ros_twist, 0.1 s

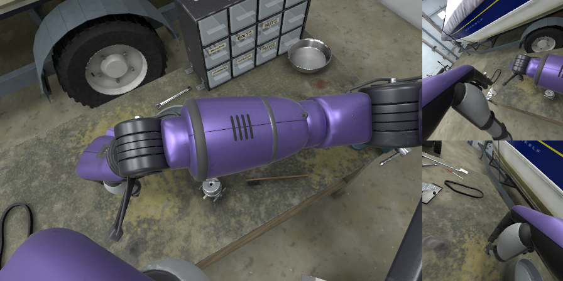R 917 -302 94, 0 -1 -100, 100 -10 0, 0, tips 27 64 217, 28 98 219, 11 77 124, -17 71 110, -37 69 99. L 650 -128 445, 0 0 -100, -100 0 0, 168, tips 26 18 216, 37 -182 218, 7 -183 219, -22 -184 213, -49 -181 180. Camera 560 -166 771, 23 -43 -87, -95 -29 -11

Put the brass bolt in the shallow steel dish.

right_twist: {linear: {x: -0.099, y: -0.117, z: 0.110}, angular: {x: -0.01, y: 0.01, z: -0.45}}
right_gripper: {position: 0.000}
right_thumb: {thumb_x: 0.000, thumb_y: 0.000, thumb_z: 0.000}
right_index: {index_x: 0.000, index_y: 0.000, index_z: 0.000}
right_middle: {middle_x: 0.000, middle_y: 0.000, middle_z: 0.000}
right_ring: {ring_x: 0.000, ring_y: 0.000, ring_z: 0.000}
right_little: {little_x: 0.000, little_y: 0.000, little_z: 0.000}
left_twist: {linear: {x: 0.000, y: 0.000, z: 0.000}, angular: {x: 0.00, y: 0.00, z: 0.00}}
left_gripper: {position: 0.168}
left_thumb: {thumb_x: 0.000, thumb_y: 0.000, thumb_z: 0.000}
left_index: {index_x: 0.000, index_y: 0.000, index_z: 0.000}
left_middle: {middle_x: 0.000, middle_y: 0.000, middle_z: 0.000}
left_ring: {ring_x: 0.000, ring_y: 0.000, ring_z: 0.000}
left_little: {little_x: 0.000, little_y: 0.000, little_z: 0.000}
